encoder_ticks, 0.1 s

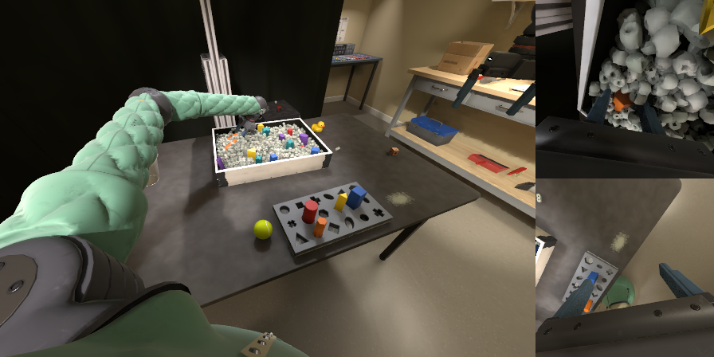R joints 91 45 -65 90 -90 115 -135, 835 -303 399, 0 0 -100, 0 -100 0, 110. L joints 92 44 -109 66 70 -97 -6, 928 575 75, -16 56 -81, -52 -75 -42, 45. Torso joints 575. Base. Head 24 42. Camera 141 35 589, 67 30 -68, 41 -91 0
3087,2555,1306,3069,1029,3361,516,110,3099,2547,806,2797,2848,947,1979,45,575,0,0,2048,2324,2528

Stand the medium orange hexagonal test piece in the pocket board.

3087,2555,1306,3069,1029,3361,516,110,3090,2553,807,2796,2843,958,1978,45,575,0,0,2048,2323,2528
